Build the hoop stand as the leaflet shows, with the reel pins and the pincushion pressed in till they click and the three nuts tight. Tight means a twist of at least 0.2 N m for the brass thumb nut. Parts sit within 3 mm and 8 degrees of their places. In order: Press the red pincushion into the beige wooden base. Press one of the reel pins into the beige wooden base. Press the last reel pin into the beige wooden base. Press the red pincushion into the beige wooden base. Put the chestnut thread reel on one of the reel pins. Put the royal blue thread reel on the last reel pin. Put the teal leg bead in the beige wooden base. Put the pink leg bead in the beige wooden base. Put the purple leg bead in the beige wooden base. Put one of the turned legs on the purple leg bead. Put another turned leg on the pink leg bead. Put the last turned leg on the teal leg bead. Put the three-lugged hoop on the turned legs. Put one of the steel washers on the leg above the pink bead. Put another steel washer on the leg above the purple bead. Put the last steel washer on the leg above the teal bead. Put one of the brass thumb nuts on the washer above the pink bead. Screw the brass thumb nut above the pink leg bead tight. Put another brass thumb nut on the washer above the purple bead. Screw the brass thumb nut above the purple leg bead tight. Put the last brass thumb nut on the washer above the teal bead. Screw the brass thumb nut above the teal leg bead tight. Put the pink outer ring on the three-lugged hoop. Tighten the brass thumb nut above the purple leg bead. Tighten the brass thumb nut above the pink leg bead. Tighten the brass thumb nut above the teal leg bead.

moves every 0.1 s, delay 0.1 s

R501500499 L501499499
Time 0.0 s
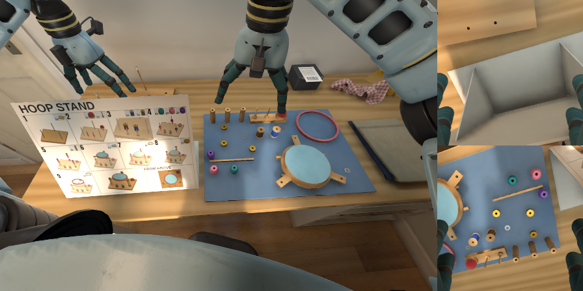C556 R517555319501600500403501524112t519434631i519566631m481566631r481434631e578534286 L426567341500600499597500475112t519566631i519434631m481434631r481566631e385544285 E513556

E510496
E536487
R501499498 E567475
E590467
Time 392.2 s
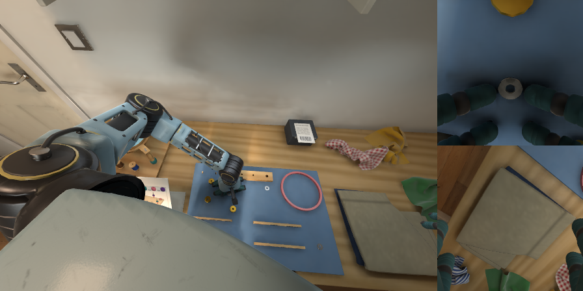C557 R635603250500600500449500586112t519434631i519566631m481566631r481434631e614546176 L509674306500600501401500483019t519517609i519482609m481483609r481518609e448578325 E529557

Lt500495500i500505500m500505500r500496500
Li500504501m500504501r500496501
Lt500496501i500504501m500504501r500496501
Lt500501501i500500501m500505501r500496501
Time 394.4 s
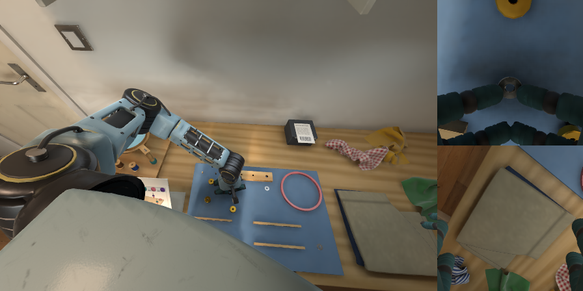C557 R634603250500600500449500586112t519434631i519566631m481566631r481434631e614546175 L509669306500600501401500483009t519512609i519487609m481494608r481507608e447576326 E529557

L495488505
L493483508
L489478511
L484474513
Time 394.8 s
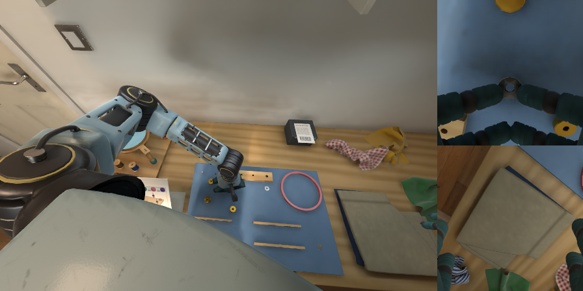C557 R634603250500600500449500586112t519434631i519566631m481566631r481434631e614546175 L508665307500600501401500483009t519512609i519487609m481494608r481507608e444574327 E529557

L478472514
L473471516
L466471517
L461473519
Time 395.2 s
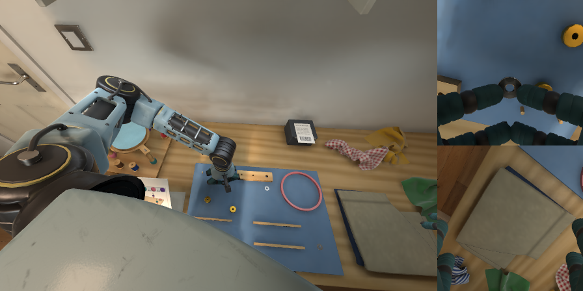C557 R634603250500600500449500586112t519434631i519566631m481566631r481434631e614546175 L501656312500600501401501483009t519512609i519487609m481494608r481507608e435567328 E529557

L457474520e456475489
L456474521
L458473521
L458473520
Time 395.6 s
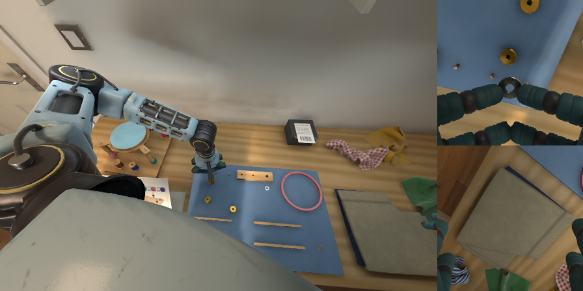C557 R635602250500600500449500586112t519434631i519566631m481566631r481434631e614546175 L487645320501600501401501483009t519512609i519487609m481494608r481507608e418558324 E529557

L458474520
L456477519
L454481519
L450486517
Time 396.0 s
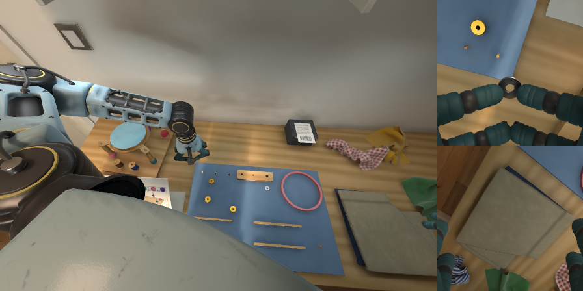C557 R635602250500600500449500586112t519434631i519566631m481566631r481434631e614546176 L473636327501600501401501483009t519512609i519487609m481494608r481507608e403552314 E529557

L448489515
L447491513
L446493511
L445494511
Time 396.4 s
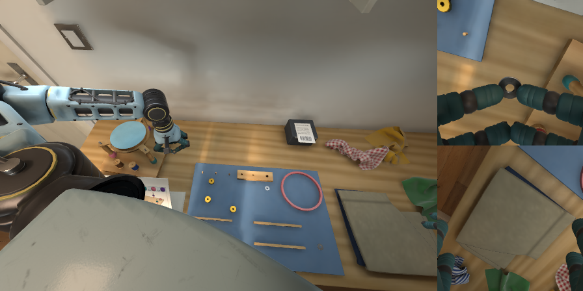C557 R635602250500600500449500586112t519434631i519566631m481566631r481434631e614546176 L455631333501600501401501483009t519512609i519487609m481494608r481507608e391549300 E529557

L446494512
L447494512
L448495513
L449496513e493498479
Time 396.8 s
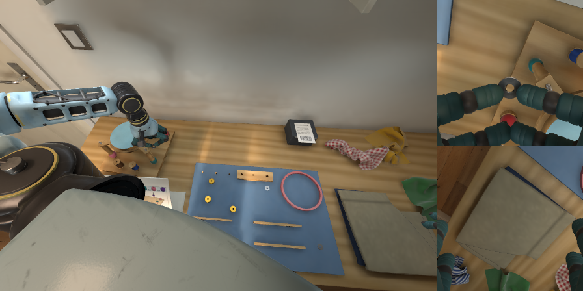C557 R635602250500600500449500586112t519434631i519566631m481566631r481434631e614546176 L435629338501600501401501483009t519512609i519487609m481494608r481507608e385546287 E529557

L449497514e495500483
L449499513e496501486
L448500511e497500488
L448501509e498500490
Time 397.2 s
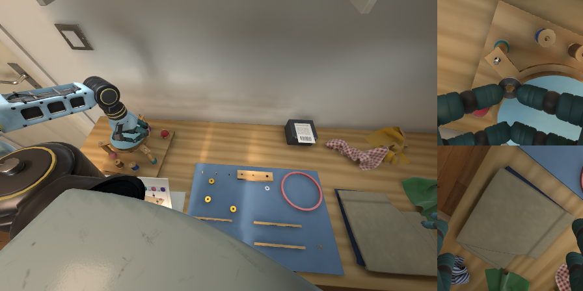C557 R635602250500600500449500586112t519434631i519566631m481566631r481434631e614546176 L417628343501600500401501483009t519512609i519487609m481494608r481507608e383546280 E529557

L447502509e499500493
L447504508e499501497
L447506508e500501501
L448508508e501502505
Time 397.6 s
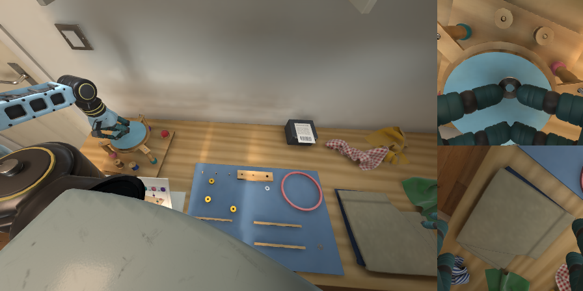C557 R635602250500600500449500586112t519434631i519566631m481566631r481434631e614546176 L398629347501600500401501483009t519512609i519487609m481494608r481507608e382546278 E529557

Re500500500 L452509507e501503507
L457509506
L466508504
L475508502
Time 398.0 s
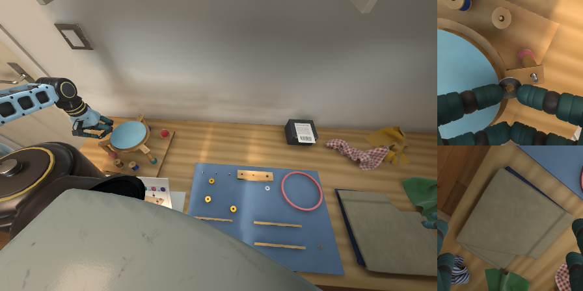C557 R635602250500600500449500586112t519434631i519566631m481566631r481434631e614546176 L381632350501600500401501483009t519512609i519487609m481494608r481507608e383547280 E529557

L486506501
L494504500
L498502499
hold
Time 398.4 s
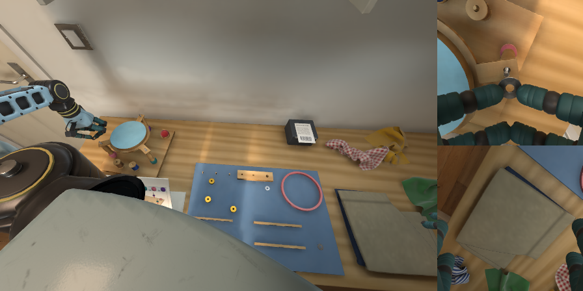C557 R635602250500600500449500586112t519434631i519566631m481566631r481434631e614546176 L374635351501600501401501483009t519512609i519487609m481494608r481507608e384547282 E529557

hold
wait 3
L501499499
L502499498
hold
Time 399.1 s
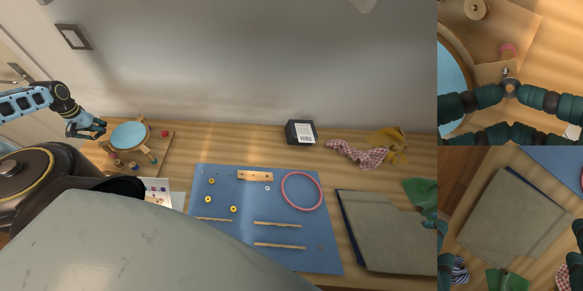C557 R635602250500600500449500586112t519434631i519566631m481566631r481434631e614546176 L374635351500600501401500483009t519512609i519487609m481494608r481507608e384547282 E529557

hold
hold
L502503500
L503507500
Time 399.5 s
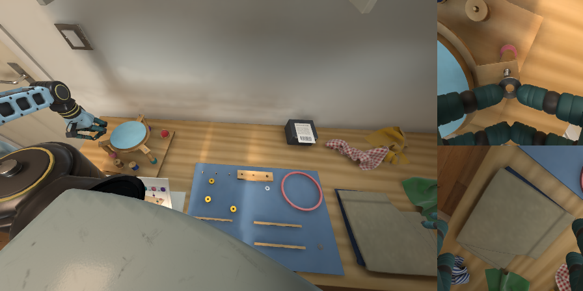C557 R635602250500600500449500586112t519434631i519566631m481566631r481434631e614546176 L374635351500600501401500483009t519512609i519487609m481494608r481507608e383547282 E529557

L503510500
L502510499
L500509499
L499507499
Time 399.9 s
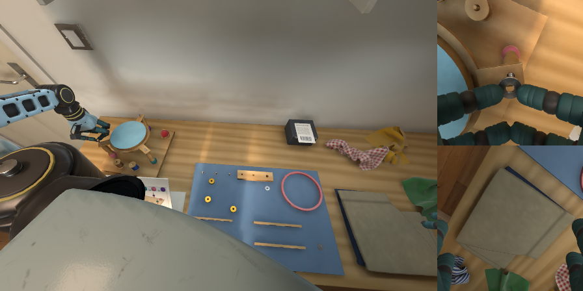C557 R635602250500600500449500586112t519434631i519566631m481566631r481434631e614546176 L375639351500600500401500483009t519512609i519487609m481494608r481507608e384547283 E529557

hold
L500501499
hold
hold
L500501498
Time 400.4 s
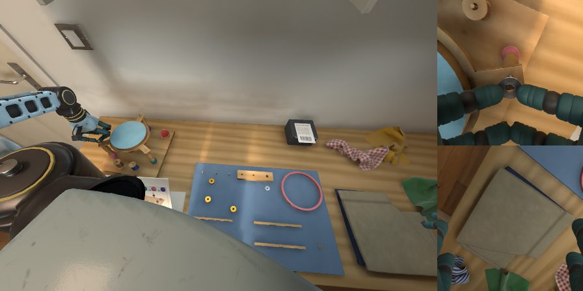C557 R635602250500600500449500586112t519434631i519566631m481566631r481434631e614546176 L375640351500600501401500483009t519512609i519487609m481494608r481507608e384548284 E529557

L500502498
L500503498
L500504499
L500505500
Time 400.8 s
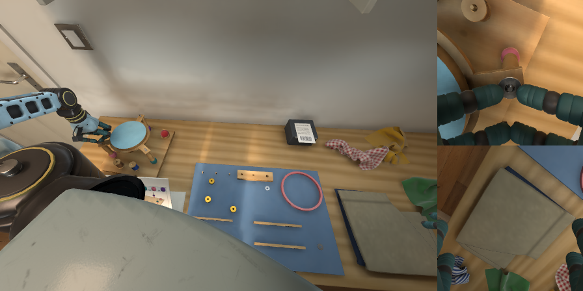C557 R635602250500600500449500586112t519434631i519566631m481566631r481434631e614546176 L375641350500600501401500483009t519512609i519487609m481494608r481507608e384548284 E529557

L500505500
L499505499
L499505499
hold
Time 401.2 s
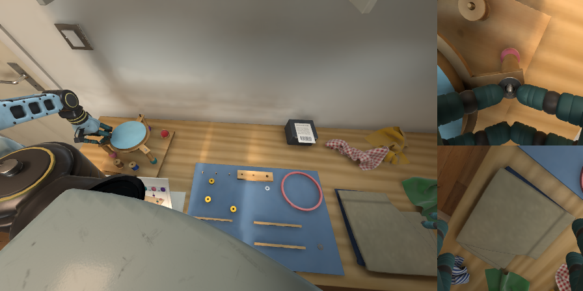C557 R635602250500600500449500586112t519434631i519566631m481566631r481434631e614546176 L375643351500600501401500483009t519512609i519487609m481494608r481507608e385548286 E529557

hold
L500500499
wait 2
Lt500499499i500503498m500501499r500499499
Lt500499500i500499500m500499500r500499500
Lt500502500i500498500m500498500r500502500
Lt500505500i500495500m500496500r500504500
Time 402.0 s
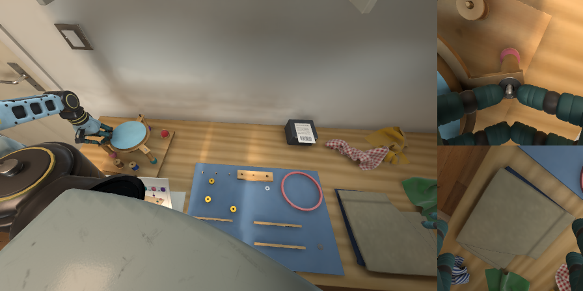C557 R635602250500600500449500586112t519434631i519566631m481566631r481434631e614546176 L375644351500600501401500483009t519512609i519487609m481494608r481507608e385548286 E529557

Lm500491500r500509500
Li500498500r500508501
Lm500494501
Lm500497501
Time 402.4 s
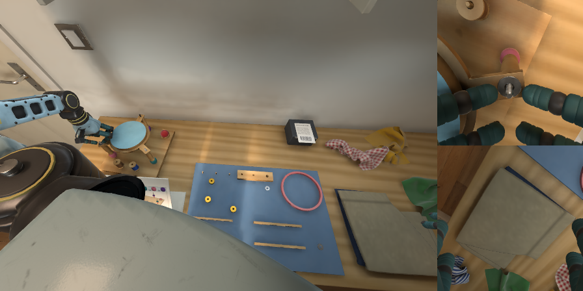C557 R635602250500600500449500586112t519434631i519566631m481566631r481434631e614546176 L375644351500600501401500483018t519517609i519483609m481486608r481514608e385548286 E529557

hold
hold
L500497499m500499500
L500494499
L500490499
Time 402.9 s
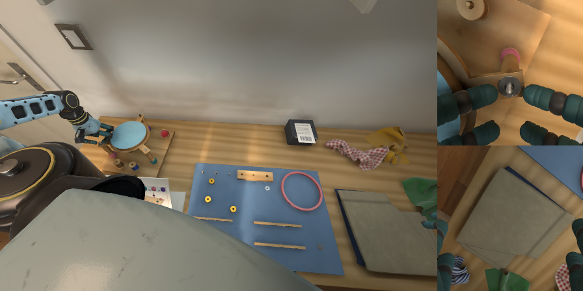C557 R635602250500600500449500586112t519434631i519566631m481566631r481434631e614546176 L375644351500600501401500483018t519517609i519483609m481483609r481516609e385548286 E529557

L501486498
L502481498500501500500
L505479498500502500500i500499500m500499500r500501500
L511480498500505500500
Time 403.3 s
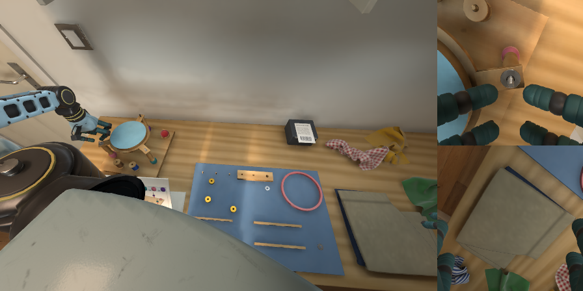C557 R635602250500600500449500586112t519434631i519566631m481566631r481434631e614546176 L375638351500600501401500484018t519517609i519483609m481483609r481516609e384547283 E529557

L519483497500509500500t500501500m500498500r500502500
Re500499500 L529486496500513500500i500499500m500499500e498500490
L537490494500517500500t500502500i500498500m500498500r500503500
L544491493500520500500t500502500r500502500
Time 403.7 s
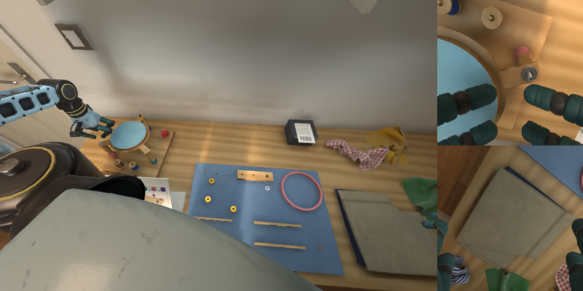C557 R635602250500600500449500586112t519434631i519566631m481566631r481434631e614546176 L383632350499600501400499496020t519518609i519482609m481481609r481518609e383546280 E529557

L548492493500521500500t500503500i500498500m500498500r500502500
L549493494499522499500t500502500
L549494494499522499500t500502500i500498500m500498500r500502500
L549495494499522499500
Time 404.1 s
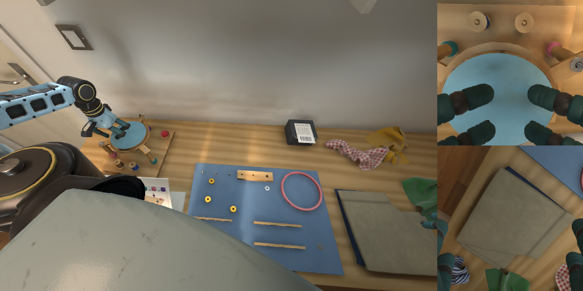C557 R635602250500600500449500586112t519434631i519566631m481566631r481434631e614546176 L400630348499600501403499522025t519521609i519480609m481479609r481520609e383546279 E529557

L550494493500522499500t500502500i500498500m500498500r500502500e502502510
L550496492500522499500e503503512
L548498492500522499500i500498500m500498500r500502500e504503514
L546501492500522499500m500499500
